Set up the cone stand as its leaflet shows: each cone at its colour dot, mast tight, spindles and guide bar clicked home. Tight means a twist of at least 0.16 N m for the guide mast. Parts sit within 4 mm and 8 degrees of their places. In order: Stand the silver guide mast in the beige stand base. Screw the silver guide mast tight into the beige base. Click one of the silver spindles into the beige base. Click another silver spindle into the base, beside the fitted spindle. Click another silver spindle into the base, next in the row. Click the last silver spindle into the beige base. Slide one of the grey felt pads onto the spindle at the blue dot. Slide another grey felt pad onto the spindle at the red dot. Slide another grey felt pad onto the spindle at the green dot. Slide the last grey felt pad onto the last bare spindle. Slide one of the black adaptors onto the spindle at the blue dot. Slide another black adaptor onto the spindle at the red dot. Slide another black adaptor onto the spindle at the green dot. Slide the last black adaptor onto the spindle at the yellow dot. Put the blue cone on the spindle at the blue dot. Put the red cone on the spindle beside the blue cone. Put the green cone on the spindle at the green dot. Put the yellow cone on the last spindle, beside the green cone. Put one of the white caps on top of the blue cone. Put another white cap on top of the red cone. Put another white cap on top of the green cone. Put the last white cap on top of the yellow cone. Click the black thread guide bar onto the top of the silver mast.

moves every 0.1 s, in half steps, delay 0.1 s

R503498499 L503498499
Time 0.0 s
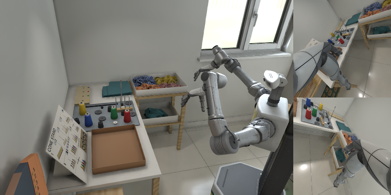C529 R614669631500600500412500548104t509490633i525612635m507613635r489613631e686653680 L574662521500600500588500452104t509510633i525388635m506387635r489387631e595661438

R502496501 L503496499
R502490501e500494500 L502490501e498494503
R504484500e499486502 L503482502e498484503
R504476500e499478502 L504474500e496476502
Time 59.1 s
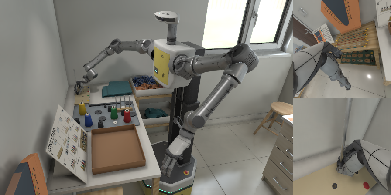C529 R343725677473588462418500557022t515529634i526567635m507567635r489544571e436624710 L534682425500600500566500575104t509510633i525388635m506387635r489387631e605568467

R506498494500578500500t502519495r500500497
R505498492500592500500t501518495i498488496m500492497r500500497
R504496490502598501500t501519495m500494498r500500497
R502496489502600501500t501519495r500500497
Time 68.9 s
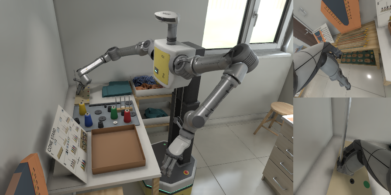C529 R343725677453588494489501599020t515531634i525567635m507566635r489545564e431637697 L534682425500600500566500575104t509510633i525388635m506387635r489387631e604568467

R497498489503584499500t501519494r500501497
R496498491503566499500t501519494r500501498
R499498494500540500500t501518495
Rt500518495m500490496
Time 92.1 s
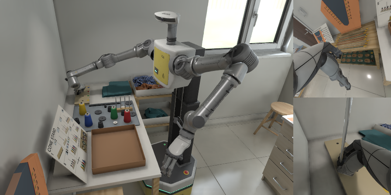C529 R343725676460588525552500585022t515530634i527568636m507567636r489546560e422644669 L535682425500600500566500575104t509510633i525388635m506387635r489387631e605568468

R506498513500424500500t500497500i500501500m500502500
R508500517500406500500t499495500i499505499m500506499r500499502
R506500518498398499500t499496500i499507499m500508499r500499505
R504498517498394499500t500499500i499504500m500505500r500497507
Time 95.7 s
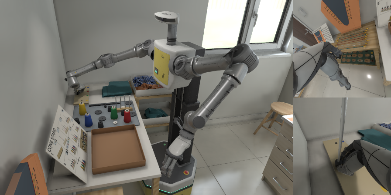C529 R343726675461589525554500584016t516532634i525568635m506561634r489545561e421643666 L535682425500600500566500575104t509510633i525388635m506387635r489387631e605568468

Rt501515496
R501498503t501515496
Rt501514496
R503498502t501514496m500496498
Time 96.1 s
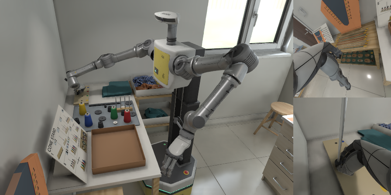C529 R344726675461589525554500584015t516533634i525568635m506560634r489547560e421643666 L535682425500600500566500575104t509510633i525388635m506387635r489387631e605568468

Rt501514496
Rt501515496i499491498m500495498
Rt501515496
Rt501515496i499492498m500496498
R500498504t500507498i500496499m500498499
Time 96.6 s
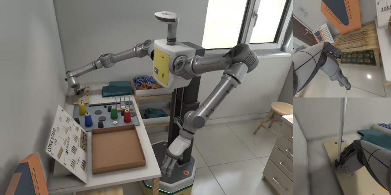C529 R344726675461589525554500584015t516533634i525568635m507559634r489547560e421643666 L535682425500600500566500575104t509510633i525388635m506387635r489387631e605568468

R496496507500498500500t500500499i500501500m500501500
R495496508499492502500t500499500
R495496508499486502500i499501500m500501500
R495498511499466502500t500499500i500501500m500501500
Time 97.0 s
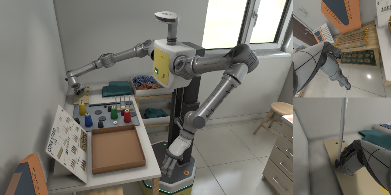C529 R344725676460589524551500586018t515530634i525569636m506560634r489547560e421643668 L535682425500600500566500575104t509510633i525388635m506387635r489387631e605568468

R496498514501438503500i500502500m500502500
R498498515499422502500t499496500i500505500m500505500r500499501
R497500512498416499500t499496500i500505500m501511500r500498505
R498500511500416500500i500503500m501514500r500497507
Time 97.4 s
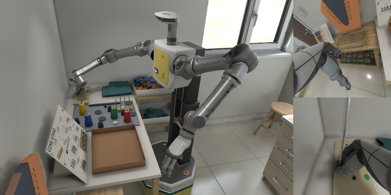C529 R342725677453588503506500600026t515527634i525573636m506565634r489546561e426639687 L535682425500600500566500575104t509510633i525388635m506387635r489387631e605568468

R497500508499416502500t500499500m501508501r500498507
R497498508498414499500t500501500m500502501r500499506
R497498505498410499500t500502500
R500498504497432501500
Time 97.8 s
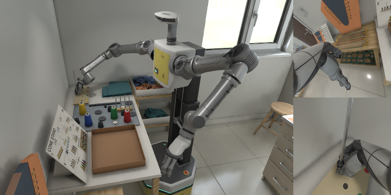C529 R341726678461589475445500584034t514525634i525575636m507575635r489544570e433631704 L535682425500600500566500575104t509510633i525388635m506387635r489387631e605568468

R500496504497468501500r500500501
R501496503
hold
R503498499499500502500t500501500i500499500
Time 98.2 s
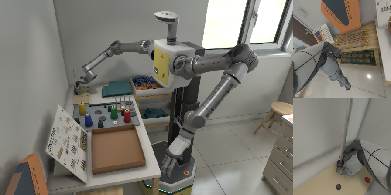C529 R341725678468589466428500569032t515526634i525575636m507575635r489544571e436628709 L534682425500600500566500575104t509510633i525388635m506387635r489387631e605568468

Rt501504500i500496500m500496500
Rt501505500i500495500m500495500
R503498499500502500500t501505500i500495500m500495500
Rt500500499i500494500m500495500
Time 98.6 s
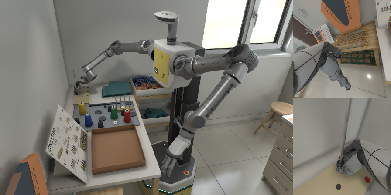C529 R341725678467588466428500570026t515529635i525570636m507571635r489544571e436628709 L535682425500600500566500575104t509510633i525388635m506387635r489387631e605568468

Rt500499500i500494500m500495500
R502498501500502500500i500499500m500495500
R503498499500506500500t500502500i500498500m500499500
R503498499500510500500t501508498i499495498m500497498r500500499
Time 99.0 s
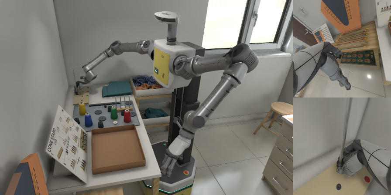C529 R341725678467588467429500571023t515528635i526567636m507567636r489544571e436628709 L534682425500600500566500575104t509510633i525388635m506387635r489387631e605568468

R504500498500526500500t501514497i499492498m500494497r500500497
R506500494500548500500t501514496i499492497
R507498493500562500500t501511497i499494498r500500497
R504498490500566500500t501512497i499492498r500500497
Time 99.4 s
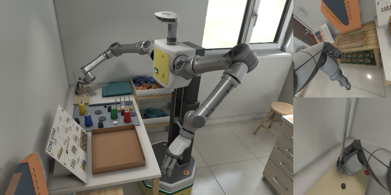C529 R342725677459588476450500587020t515530634i526567636m507567635r489544568e435630706 L535682425500600500566500575104t509510633i525388635m506387635r489387631e605568468

R504498490500564500500t501514496i498491497m499493497r500500497
R502498489500560500500t501514496r500501497
R501498491500542500500t501514496r500501497
R500498496500518500500t501514496r500501497
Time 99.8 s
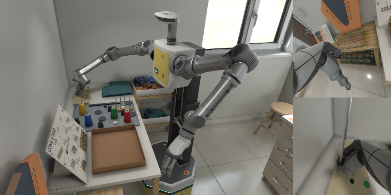C529 R342725677453588497494501600020t515531634i526567636m507567635r489544565e429636695 L534682425500600500566500575104t509510633i525388635m506387635r489387631e605568468

R501498498t500513497r500501497
Rt500513497
Rt500513497r500501498
R499498497500502500500t502524492i498485495m500488495r500501500
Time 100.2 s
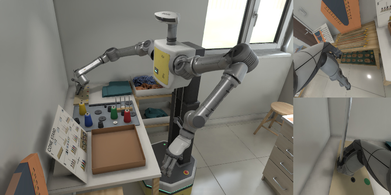C529 R342725677453588499498500600020t515531634i526567636m506566635r489545561e428638692 L535682425500600500566500575104t509510633i525388635m506387635r489387631e605568468

R500498496500504500500t503535486i497479492m499483492r500501500
R500498496499510502500t503535485i496479491m499482491
R500498496499518502500t503536485i495477491m499481491r500500499
R500498496500526500500t503535485
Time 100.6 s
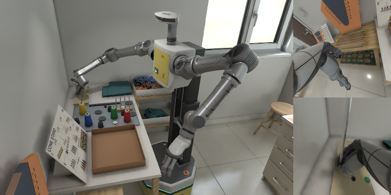C529 R342726677453588502504500600018t516532634i526567636m506566635r489546561e428638691 L535682425500600500566500575104t509510633i525388635m506387635r489387631e605568468

R499498494500532500500t503535485
R499498494500534500500t503536484
R499498494499534502500t503536484
R499498494499534502500t503535484
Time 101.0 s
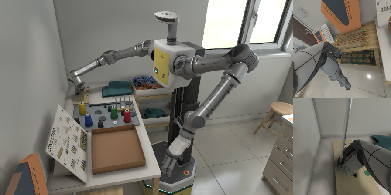C529 R342725676455588513528500596018t516532634i525567636m506566635r489546560e424641682 L535682425500600500566500575104t509510633i525388635m506387635r489387631e605568468

R498498496500532500500t503535484
R498498496500530500500t503535485
R499498497499526502500t502535485
R499498497499518502500t502535485i497476490
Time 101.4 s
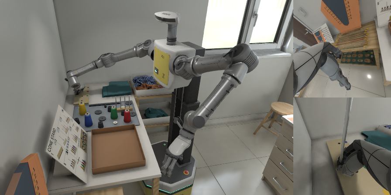C529 R342725676460588523550500587018t516532634i525567636m506566635r489546560e421643669 L535682425500600500566500575104t509510633i525388635m506387635r489387631e605568468

Rt502535485
Rt502535485
Rt502535485i494478490
R502498501500500500500t502535485
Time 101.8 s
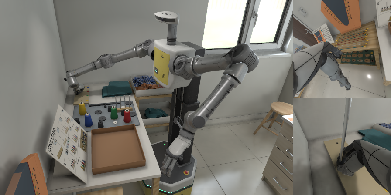C529 R342726676461588525555500584017t516532634i529566636m507566635r489546560e420643663 L535682425500600500566500575104t509510633i525388635m506387635r489387631e605568468

Rt502535485
Rt502535485
Rt502535485
Rt503535485i493477490
R502498501t503535485m499482491
Rt503535485
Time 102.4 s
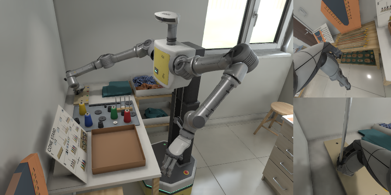C529 R342726676461588526555500584018t516532634i528566636m507566635r489546560e420643663 L535682425500600500566500575104t509510633i525388635m506387635r489387631e605568468

Rt503535485
Rt503535485m498482492
Rt501524492i497484494m498488495
R500498500t500506499i499496499m500497499
R500498500499498502500t500499500i500501500m501501500
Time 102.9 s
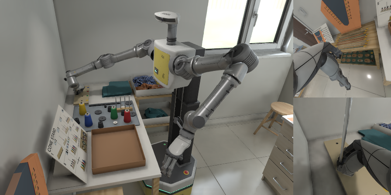C529 R342725676461589526555500584018t516532634i526567636m507566635r489546560e420643663 L535682425500600500566500575104t509510633i525388635m506387635r489387631e605568468

hold
R500498500499498502500t500499500i500500499m501501500
R502498501500496500500
R501498503500494500500t499496500i499502500m501503500
